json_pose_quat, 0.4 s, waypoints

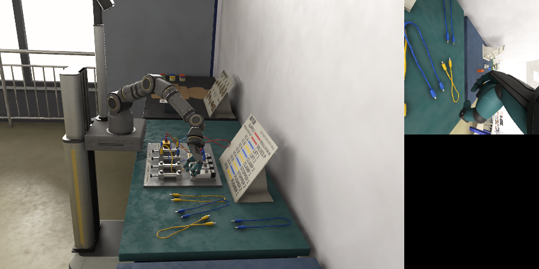R 401 -499 159, -50 -26 -83, 48 -88 -1, 13, tips 14 21 90, 14 58 92, 5 37 62. Base. Camera 345 -1685 832, 8 92 -39, 100 -6 6
{"arm": {"position": [0.401, -0.499, 0.159], "rotation": [0.069, 0.926, 0.236, -0.286], "gripper": 0.013, "thumb": [0.014, 0.021, 0.090], "index": [0.014, 0.058, 0.092], "middle": [0.005, 0.037, 0.062]}, "base": [0.000, 0.000, 0.000]}

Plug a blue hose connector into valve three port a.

{"arm": {"position": [0.376, -0.540, 0.038], "rotation": [0.053, 0.944, 0.201, -0.255], "gripper": 0.014, "index": [0.014, 0.057, 0.092]}}
